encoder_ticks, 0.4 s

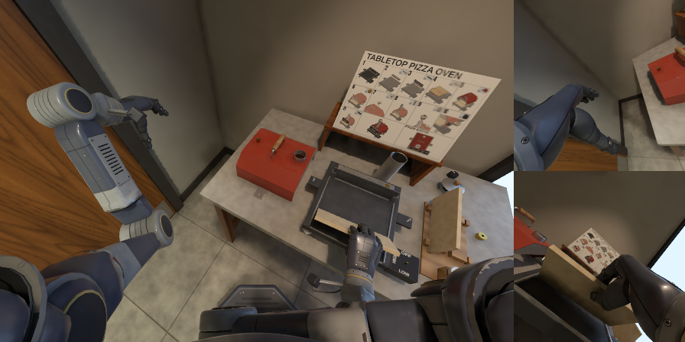R joints 88 -53 -3 109 102 -66 -134, 315 -297 174, 69 -37 -62, 61 -16 78, 6, tips 15 30 125, 23 51 126, 4 51 125, -12 49 122, -27 49 109. L joints 16 43 8 103 20 -102 -21, 549 295 376, 20 -4 -98, -96 17 -21, 96, tips 15 12 123, 21 -106 124, 4 -106 125, -13 -107 122, -28 -104 102. Torso joints 650. Base. Head 0 53. Camera 107 1 763, 59 0 -80, 0 -100 0
3053,1440,2011,3292,3213,1300,529,6,15,30,125,23,51,126,4,51,125,-12,49,122,-27,49,109,2227,2538,2135,3218,2272,890,1805,96,15,12,123,21,-106,124,4,-106,125,-13,-107,122,-28,-104,102,650,0,0,2048,2049,2655

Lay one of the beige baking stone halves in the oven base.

3055,1440,2011,3273,3229,1287,516,0,15,62,111,19,34,118,4,49,124,-12,43,119,-28,48,110,2227,2538,2135,3217,2273,891,1805,96,15,12,123,21,-106,124,4,-106,125,-13,-107,122,-28,-104,102,651,0,0,2048,2050,2655
